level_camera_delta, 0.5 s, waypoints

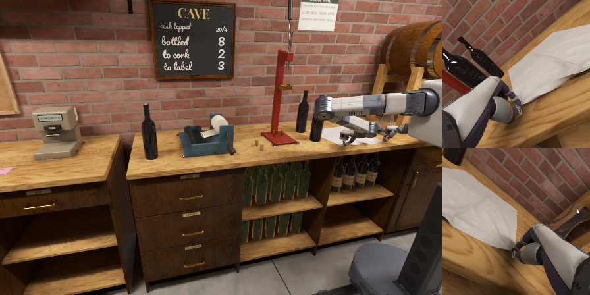R 1094 560 1482, -8 94 34, -23 -35 91, 0, tips 14 42 126, 16 54 126, 7 45 62, -10 43 56, -22 42 51. L 786 560 1401, -9 94 33, 24 34 -91, 0, tips 15 -39 123, 17 -53 124, 7 -45 63, -10 -43 56, -22 -42 51. Base. Camera 1480, 0 39 92, 100 -1 0

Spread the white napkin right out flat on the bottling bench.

R506501484496504499501t502516495i503483494m500500501r500500500l500500500 L500501499499500500500t501494498i501505498m500501500r500500500l500500500
